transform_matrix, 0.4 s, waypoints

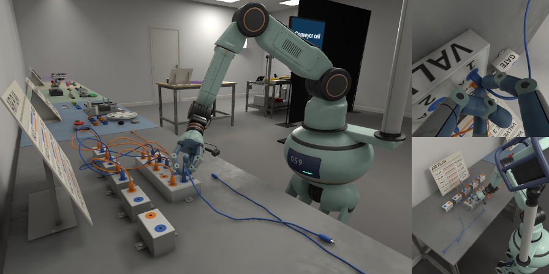R 553 -65 62, 57 58 -58, 39 42 82, 18, tips 0 29 103, 10 6 141, -10 5 141. Base. Camera 876 538 390, -53 -80 -30, -84 55 1
matrix: -0.718 0.394 0.574 0.553 0.696 0.425 0.579 -0.065 -0.016 0.815 -0.579 0.062; gripper: 0.018; thumb: 0.000 0.029 0.103; index: 0.010 0.006 0.141; middle: -0.010 0.005 0.141
base: 0.000 0.000 0.000

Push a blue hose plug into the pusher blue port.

matrix: -0.718 0.395 0.573 0.553 0.696 0.427 0.578 -0.064 -0.016 0.813 -0.581 0.060; gripper: 0.030; thumb: 0.000 0.029 0.102; index: 0.017 0.009 0.145; middle: -0.017 0.009 0.145
